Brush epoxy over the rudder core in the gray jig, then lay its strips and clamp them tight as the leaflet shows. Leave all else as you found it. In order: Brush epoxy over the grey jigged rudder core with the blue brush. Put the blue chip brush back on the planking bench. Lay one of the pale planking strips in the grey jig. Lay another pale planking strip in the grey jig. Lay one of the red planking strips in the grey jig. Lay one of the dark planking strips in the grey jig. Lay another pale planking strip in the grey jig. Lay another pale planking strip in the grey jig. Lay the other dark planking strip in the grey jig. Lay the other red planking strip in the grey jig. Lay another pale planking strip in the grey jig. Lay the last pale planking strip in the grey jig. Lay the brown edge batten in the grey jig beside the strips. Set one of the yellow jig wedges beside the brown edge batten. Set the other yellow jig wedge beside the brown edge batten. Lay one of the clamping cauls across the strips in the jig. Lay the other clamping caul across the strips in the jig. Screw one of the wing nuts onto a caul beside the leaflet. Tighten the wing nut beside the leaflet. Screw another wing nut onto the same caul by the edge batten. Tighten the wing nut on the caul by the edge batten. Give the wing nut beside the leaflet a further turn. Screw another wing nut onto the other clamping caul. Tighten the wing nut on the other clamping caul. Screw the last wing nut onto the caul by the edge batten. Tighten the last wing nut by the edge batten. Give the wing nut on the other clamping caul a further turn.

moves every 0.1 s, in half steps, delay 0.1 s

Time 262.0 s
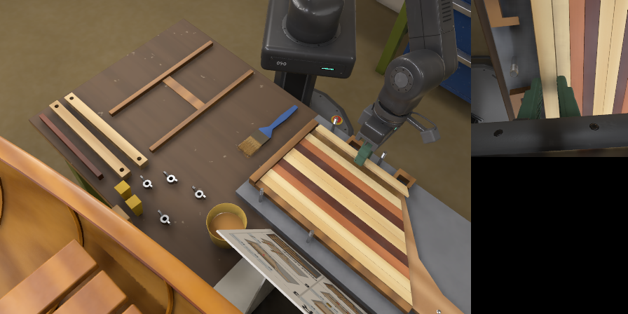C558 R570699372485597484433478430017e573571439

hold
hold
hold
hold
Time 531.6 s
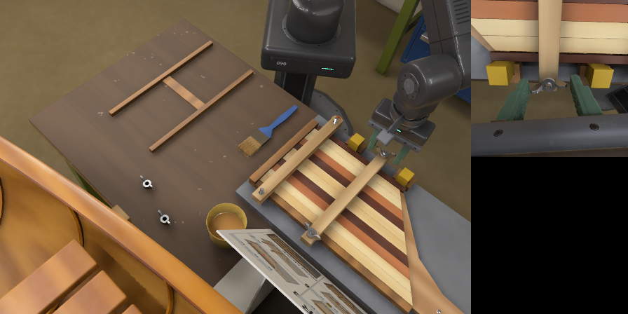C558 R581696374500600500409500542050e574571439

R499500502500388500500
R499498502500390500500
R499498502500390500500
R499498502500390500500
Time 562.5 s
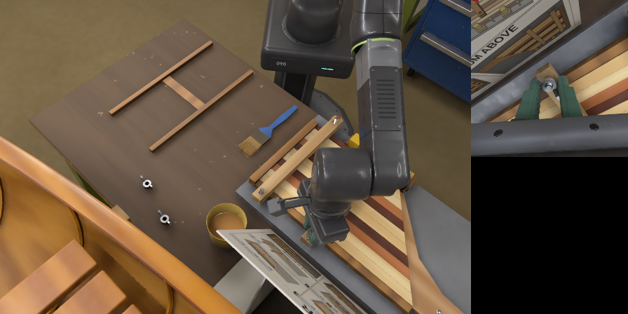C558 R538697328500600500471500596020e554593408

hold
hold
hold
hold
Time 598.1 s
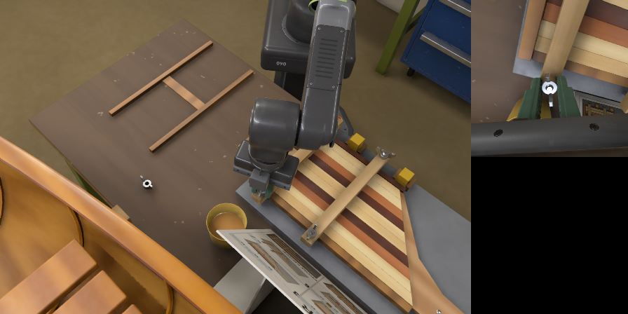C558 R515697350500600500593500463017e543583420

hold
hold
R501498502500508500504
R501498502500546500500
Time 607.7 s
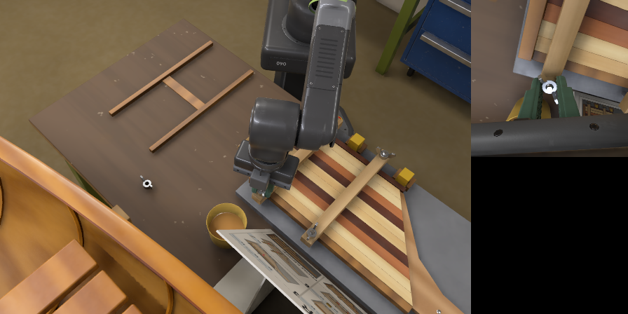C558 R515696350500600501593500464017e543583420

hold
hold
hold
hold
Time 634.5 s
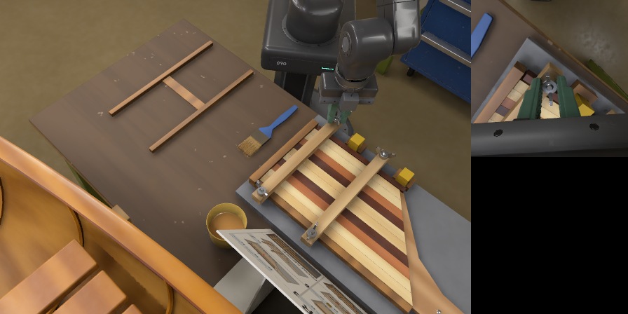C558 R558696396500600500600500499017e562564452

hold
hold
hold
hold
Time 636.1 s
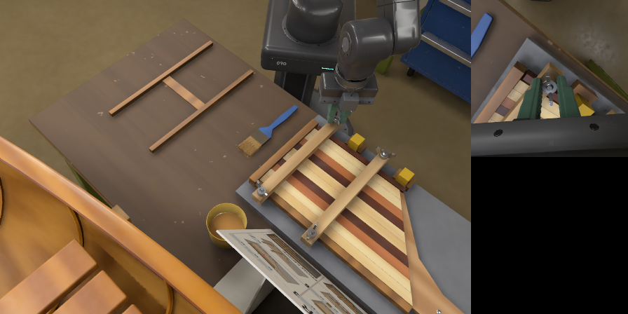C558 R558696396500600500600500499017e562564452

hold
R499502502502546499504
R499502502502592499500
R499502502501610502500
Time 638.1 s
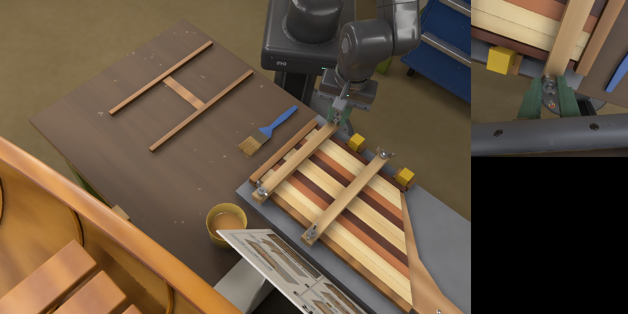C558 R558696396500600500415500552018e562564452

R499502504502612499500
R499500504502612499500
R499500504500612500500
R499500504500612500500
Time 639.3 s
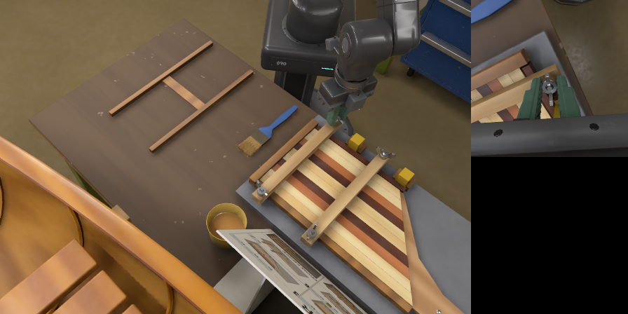C558 R558696396500600500591500541037e562564452

hold
hold
hold
hold
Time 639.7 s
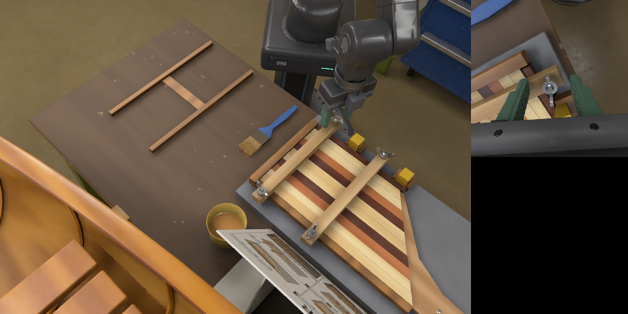C558 R558696396500600500591500542050e562564452

hold
hold
hold
hold
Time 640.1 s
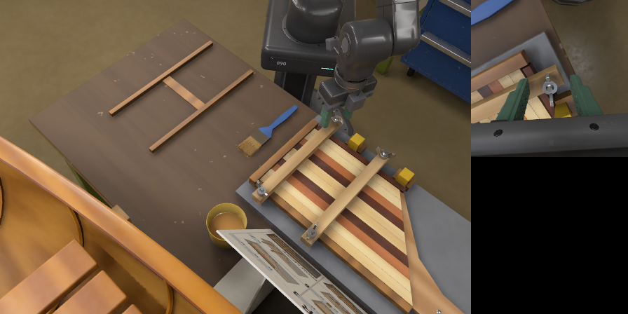C558 R558696396500600500591500542050e562564452

hold
hold
hold
hold
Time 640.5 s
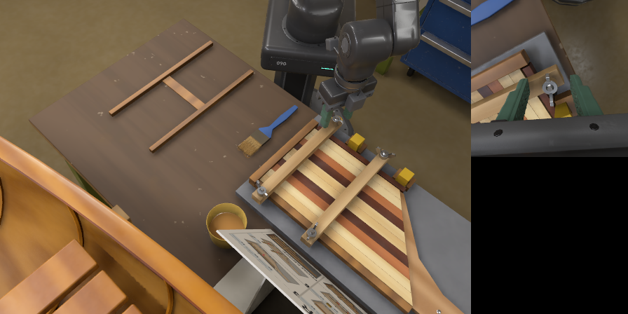C558 R558696396500600500591500542050e562564452

hold
hold
hold
hold
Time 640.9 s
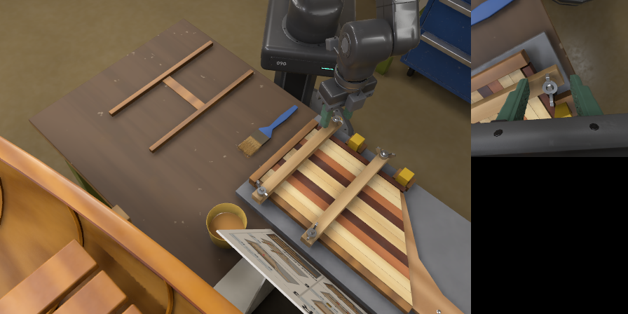C558 R558696396500600500591500542050e562564452

hold
hold
hold
hold
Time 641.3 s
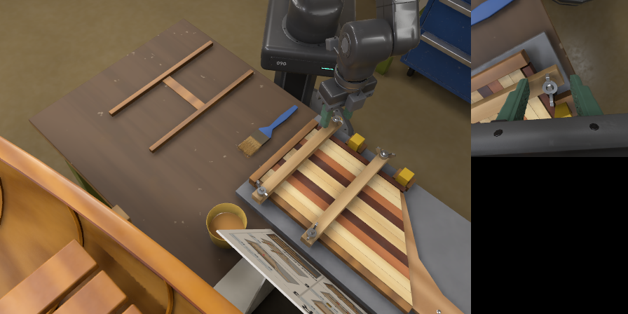C558 R558696396500600500591500542050e562564452

hold
hold
hold
R501500502500454500500
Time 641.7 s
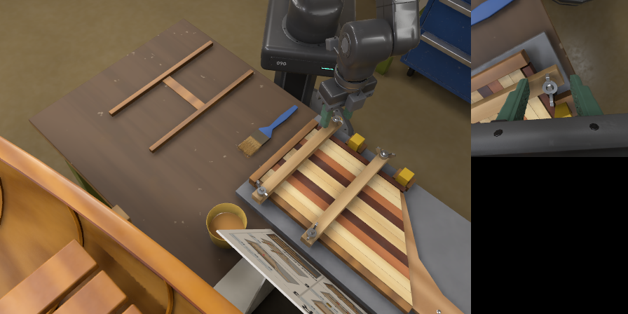C558 R558696396500600500591500542050e562564452

R501500502500408500500
R501500502500392500500
R499498502500390500500
R498498501500388500500
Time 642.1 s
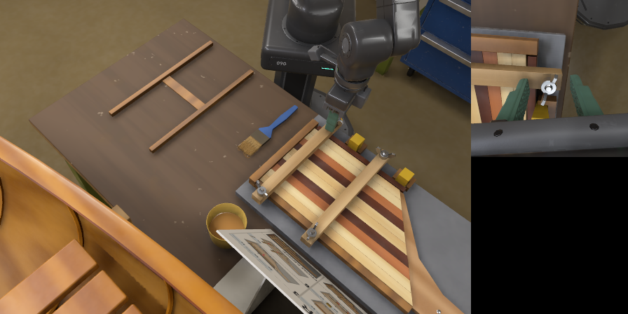C558 R558696396500600500538500593050e562564452

R498498501500390500500
R500500500500390500500
R501500502502390499500
R501500502502390499500
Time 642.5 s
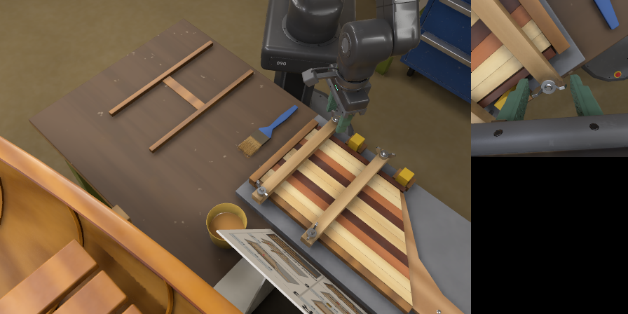C558 R558696396500600500456500590050e562564451

R501500502500390500500
R499498502500390500500
R498498501500390500500
R500500500499390498500
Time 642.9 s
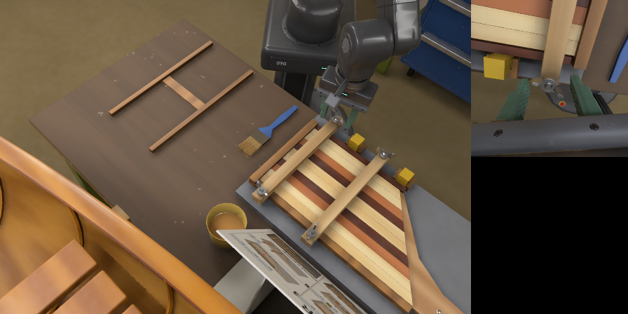C558 R558696396500600500404500528050e562564452

R501500502500390500500
R499498502500390500500
R498498501500388500500
R500500500500388500500
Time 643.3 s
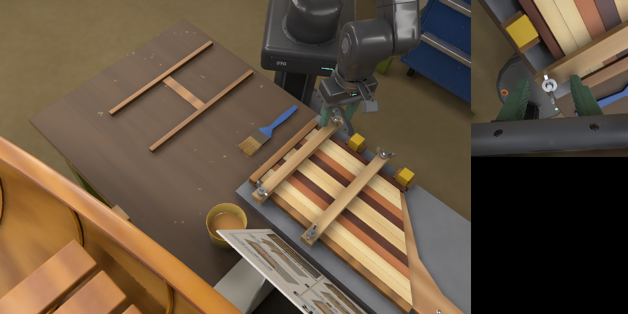C558 R558696396500600500415500448050e562564452

R501500502500390500500
R501498502500390500500
R498498501500390500500
R498500501500390500500
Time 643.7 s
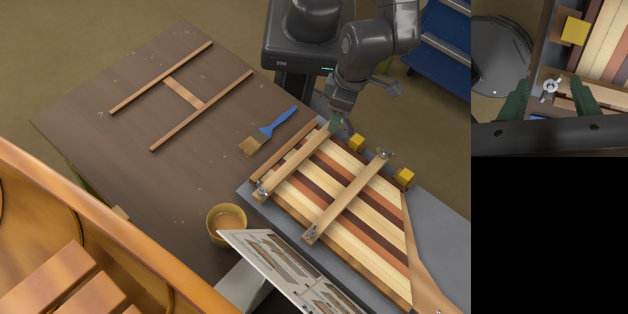C558 R558696396500600500482500402050e562564452

R501500502500390500500
R501500502500390500500
R501498502500390500500
R498498501500390500500
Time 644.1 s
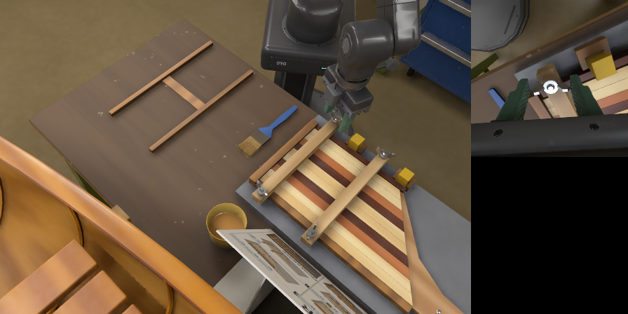C558 R558696396500600500561500420050e563564452

R498500501500390500500
R498500501499390498500
R501498502502396499460
R501498502500434500460
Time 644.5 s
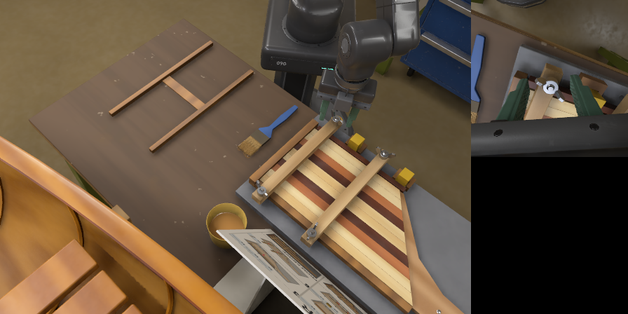C558 R558696396500600501599500490050e562564452

R501500502500476500460
R499500502500496500462
R498498501
hold
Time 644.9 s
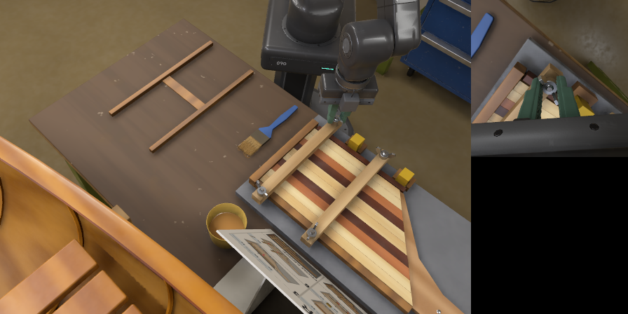C558 R558696396500600501600500501017e562564452

hold
hold
hold
hold
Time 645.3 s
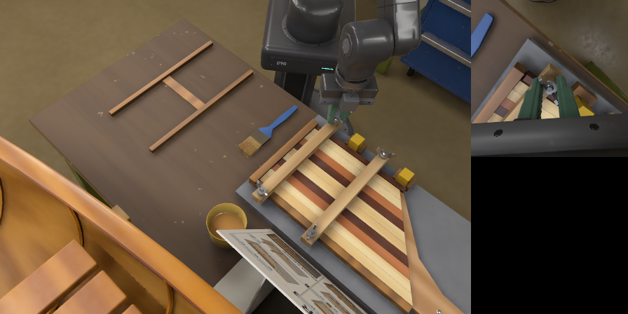C558 R558696396500600501600500501016e563564452

hold
hold
hold
hold
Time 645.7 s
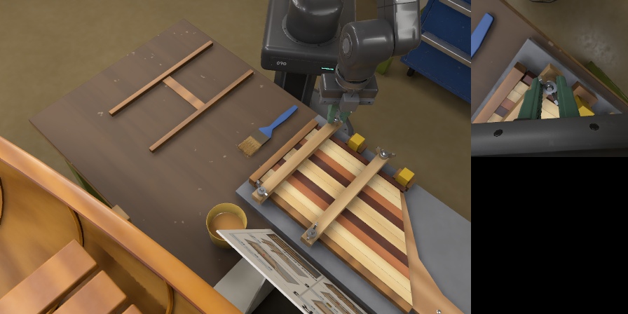C558 R558696396500600501600500501016e562564452

hold
hold
hold
R498498501500548500504
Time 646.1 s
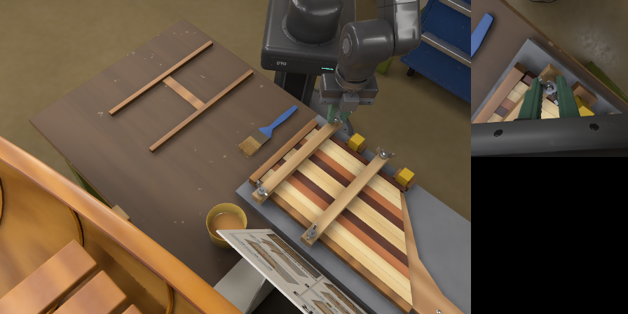C558 R558696396500600501600500501016e562564452

R498498501500594500500
R498498501498610501500
R498498501498612501500
R496498501500612500500
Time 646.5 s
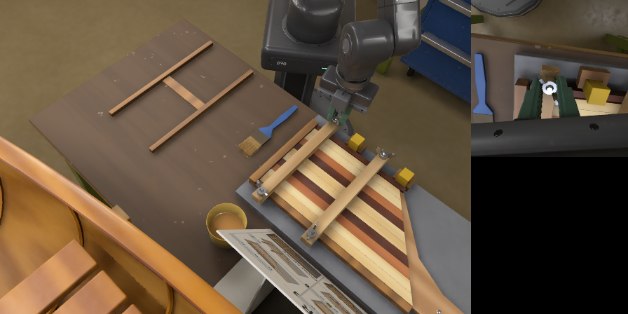C558 R558696396500600500573500432016e562564452

R496498501500612500500
R496498501501614502500
R495498504501614502500
R495498504501612502500
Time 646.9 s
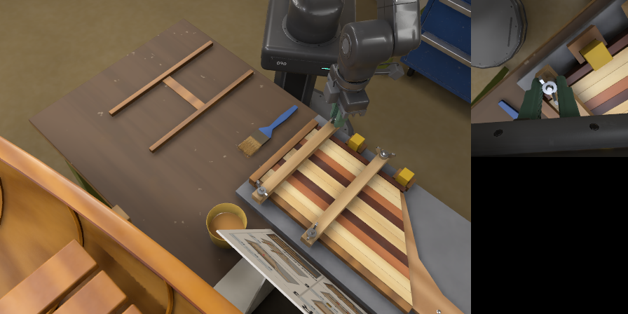C558 R558697396501600500498500400017e562564451

R495498504501612502500
R495498505501612502500
R495498505501612502500
R495498505502612501500
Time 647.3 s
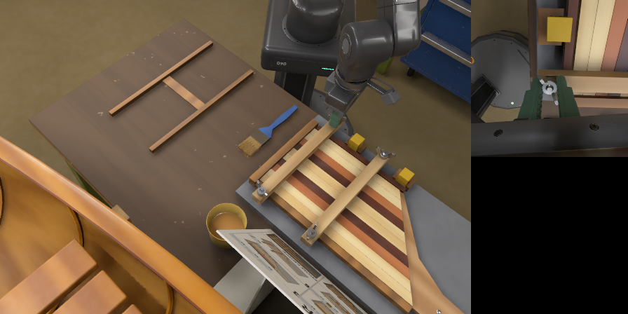C558 R558697396500600500425500434017e562564452

R495498505502612501500
R496498507501614502500
R498498507501614502500
R498498507502612499500
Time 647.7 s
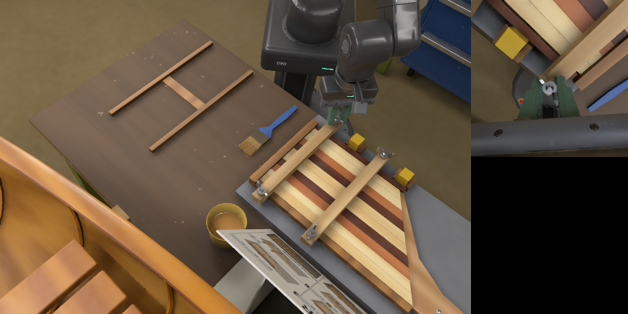C558 R558697396500600500401500512017e562564451

R498498507502612499500
R498498507502612499500
R500498506502612499500
R500498506500614500500
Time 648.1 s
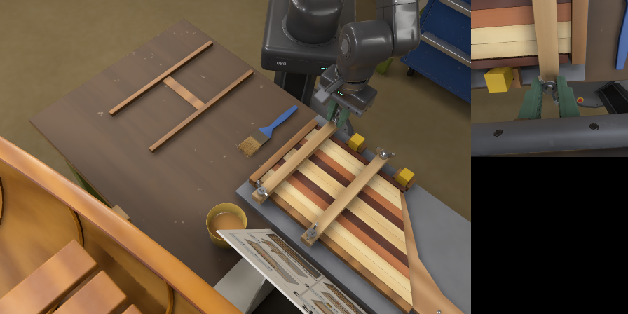C558 R558697396500600500442500581017e562564451

R500496506500614500500
R502496506502612499500
R501496504502612499500
R501496504500612500500
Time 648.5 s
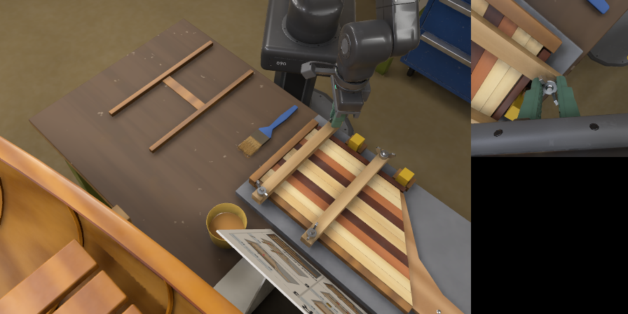C558 R557697396500600500522500598017e562564451

R501496504500612500500
R501496502500612500500
R501496502500604500533
R501496502500564500500
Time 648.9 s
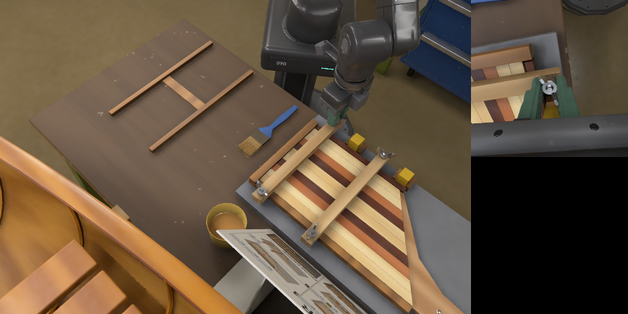C558 R558697396500600500586500550017e562564451

hold
hold
hold
hold
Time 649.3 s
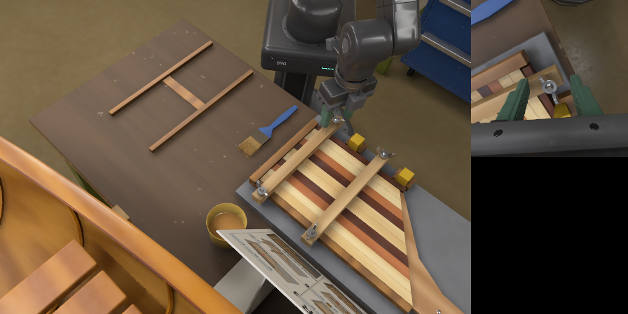C558 R558696396500600500591500542050e562564452

hold
hold
hold
hold
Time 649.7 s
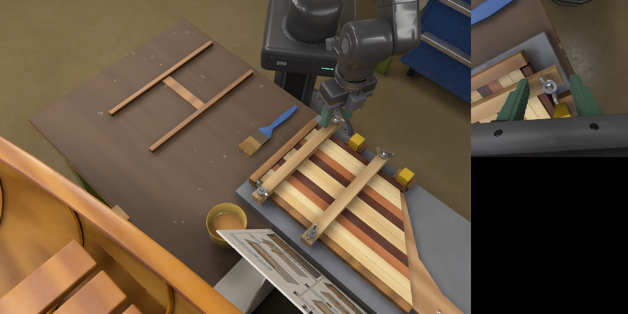C558 R558696396500600500591500542050e562564452

hold
hold
hold
hold
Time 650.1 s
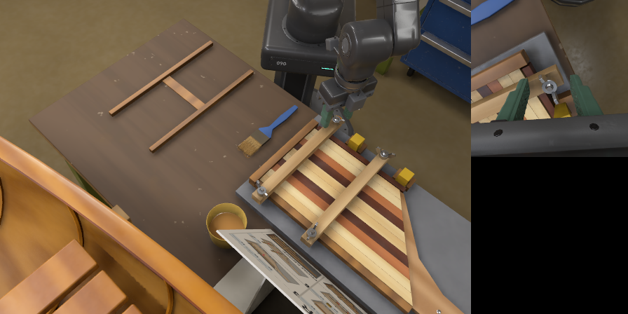C558 R558696396500600500591500542050e562564452

hold
hold
hold
hold
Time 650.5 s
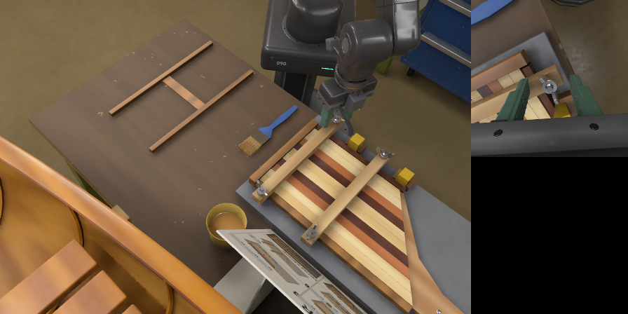C558 R558696396500600500591500542050e562564452

hold
hold
hold
hold
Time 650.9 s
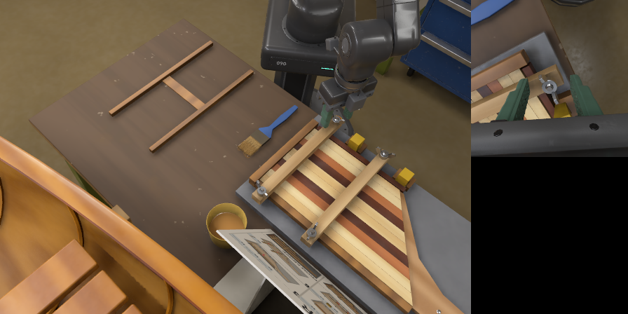C558 R558696396500600500591500542050e562564452

hold
hold
hold
hold
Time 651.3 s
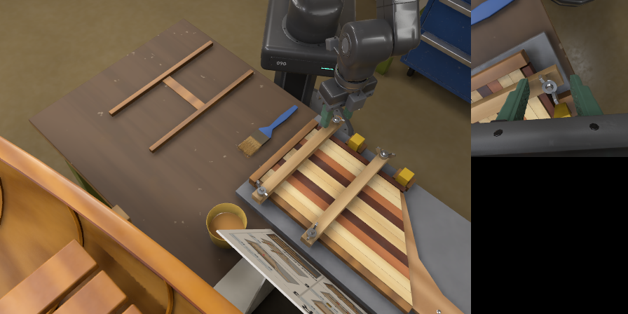C558 R558696396500600500591500542050e562564452

hold
hold
R499500502500492500500
R499500502500454500500
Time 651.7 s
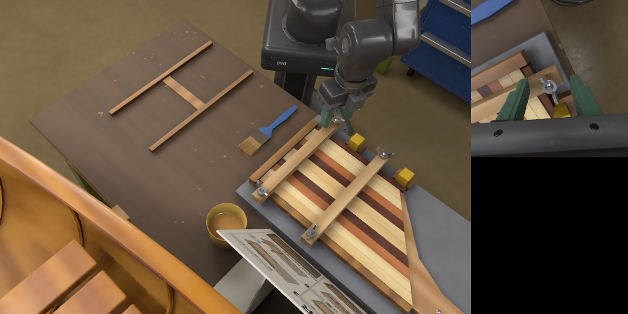C558 R558696396500600500590500544050e562564452

R500500500500412500500
R500498500500394500500
R500498500500390500500
R499500502500390500500
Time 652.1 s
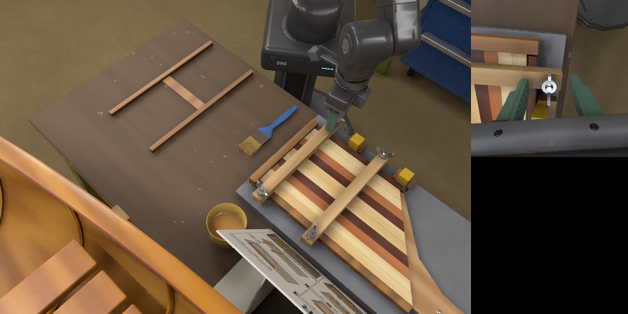C558 R558696396500600500537500593050e562564452

R499500502499390498500
R501498502499390498500
R500498500500390500500
R500500500500388500500
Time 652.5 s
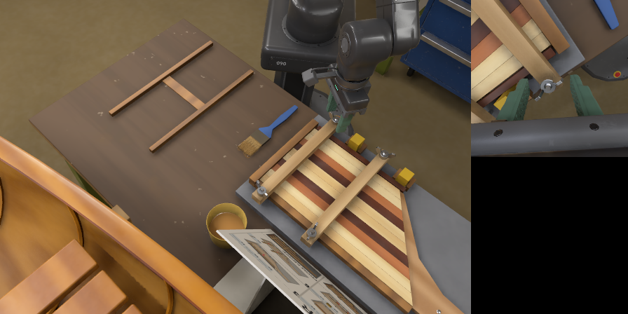C558 R558696396500600500456500590050e562564452

R500500500500388500500
R499498502500390500500
R499498502500390500500
R501500502500390500500
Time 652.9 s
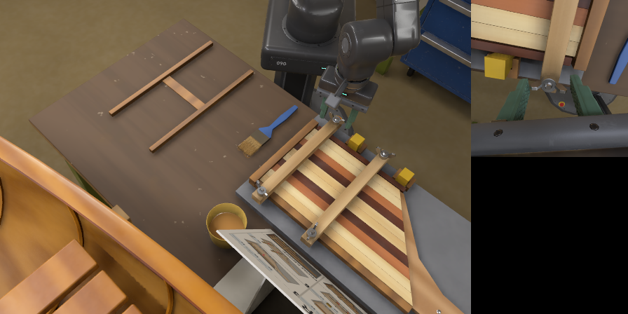C558 R558696396500600500404500527050e562564452

R500500500500390500500
R499500502500390500500
R499498502500390500500
R501498502500390500500
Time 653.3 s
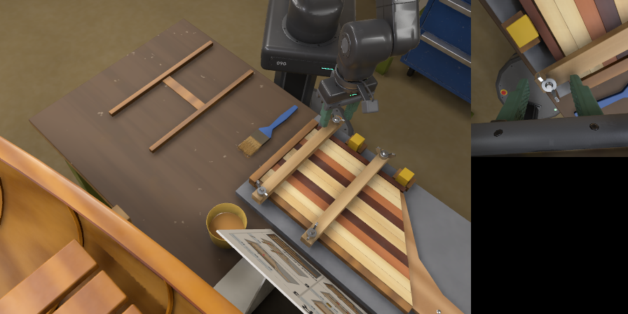C558 R558696396500600500415500447050e562564452

R500498500500390500500
R500500500500390500500
R498500501500390500500
R499500502500390500500
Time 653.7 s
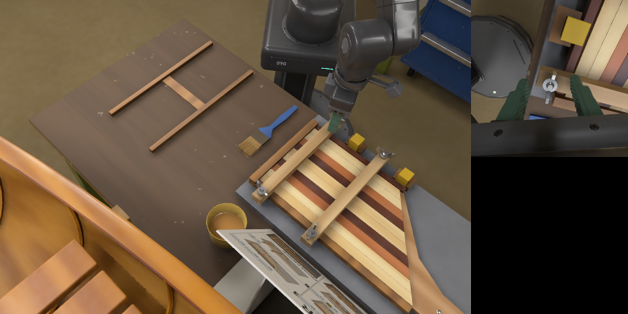C558 R558696396500600500483500402050e562564452

R501498502500390500500
R501498502500390500500
R500500500500390500500
R498500501500390500500
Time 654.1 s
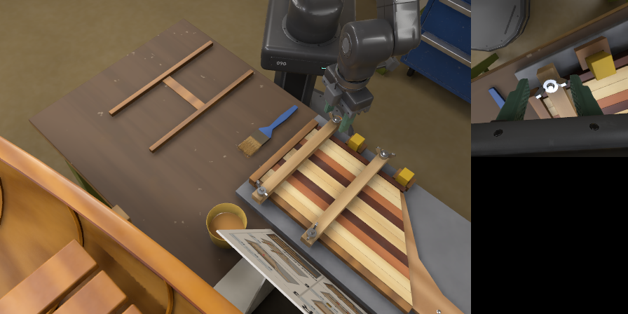C558 R558696396500600501561501421050e562564452

R499498502499390498500
R499498502499390498500
R501500502500396500460
R500500500500434500460
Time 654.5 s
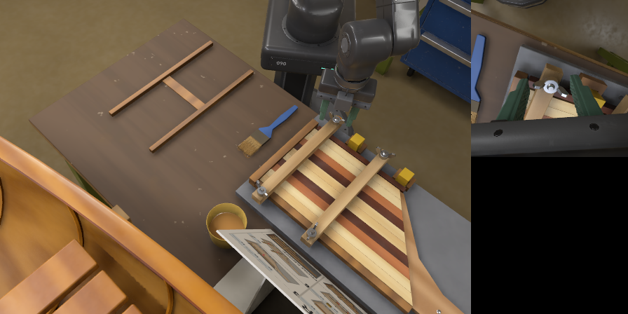C558 R558696396500600500600500490050e562564452

R500500500500476500460
hold
hold
R499498502500500500467
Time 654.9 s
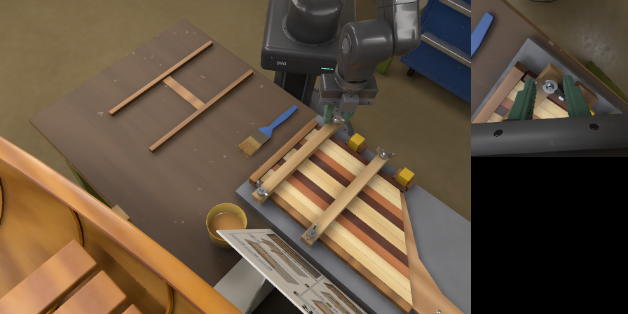C558 R558696396500600500600500501018e562564451

R499498502
hold
hold
hold
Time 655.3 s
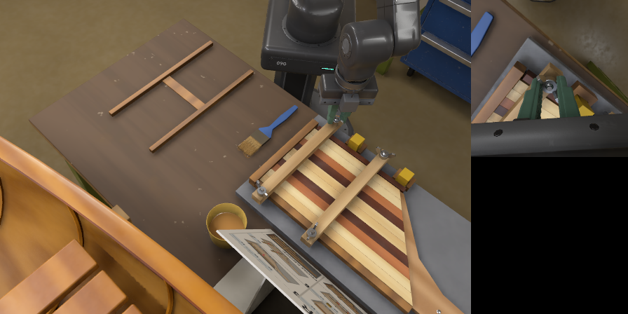C558 R558696396500600500600500501017e562564451

hold
hold
hold
hold
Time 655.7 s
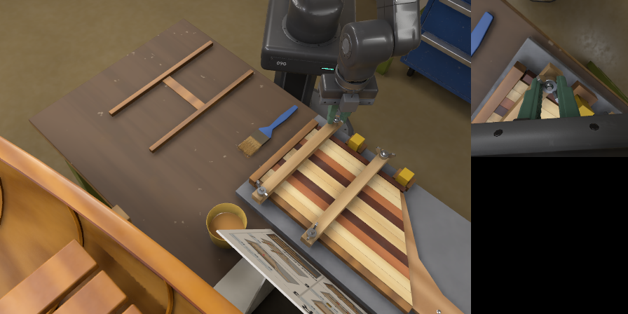C558 R558696396500600500600500501017e562564451

hold
hold
hold
hold
